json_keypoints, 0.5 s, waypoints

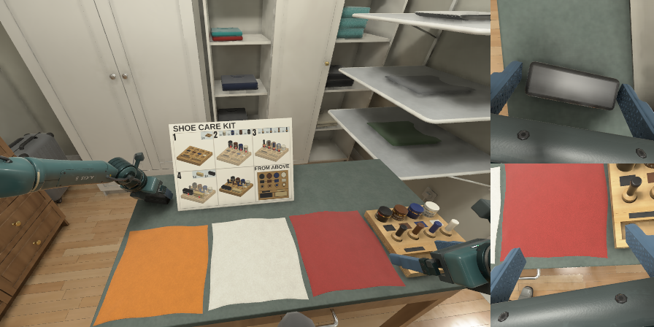R 422 -293 1015, 55 27 -79, 45 -89 0, 110. L 576 450 876, 45 2 -89, 5 -100 0, 104. Base. Head 12 38. Camera 114 18 1438, 77 16 -62, 21 -98 0
{"right": {"points": [356.3, -326.4, 1109.2, 393.3, -235.3, 1014.6, 451.3, -351.6, 1014.6]}, "left": {"points": [521.6, 447.0, 982.7, 579.0, 387.6, 875.9, 573.0, 511.5, 875.8]}, "base": [0.0, 0.0, 0.000], "head": [0.209, 0.663]}

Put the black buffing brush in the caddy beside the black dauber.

{"right": {"points": [355.9, -326.5, 1109.4, 392.9, -235.4, 1014.8, 451.0, -351.7, 1014.8]}, "left": {"points": [521.4, 446.3, 982.3, 579.0, 389.5, 875.5, 573.1, 508.7, 875.6]}}
